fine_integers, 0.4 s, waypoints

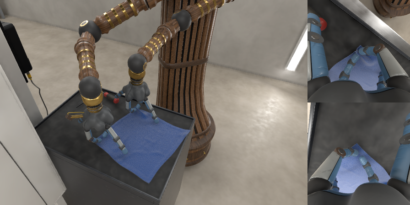R 477 -714 900, 0 0 -100, -54 84 0, 11, tips 0 -15 176, 143 0 160, 0 15 176, -143 0 160. L 349 -517 900, -7 -4 -100, -55 84 0, 3, tips 0 14 173, 133 0 168, 0 -8 170, -135 0 167. Camera 1118 -718 1647, -70 27 -66, 35 94 2
47703,-71381,89953,8916,-30107,-63,1056,0,-1477,17648,14348,2,15961,8,1539,17621,-14346,2,15963,34933,-51718,89982,8756,-29363,327,259,0,1371,17344,13274,4,16833,43,-848,17007,-13459,18,16708

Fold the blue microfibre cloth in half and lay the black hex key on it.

47709,-71365,89853,8912,-30098,-73,0,0,-203,17929,14599,2,15740,6,1401,17875,-14596,2,15742,34894,-51704,89794,8722,-29318,322,0,0,89,16738,12447,3,17339,36,724,16200,-12903,16,17059
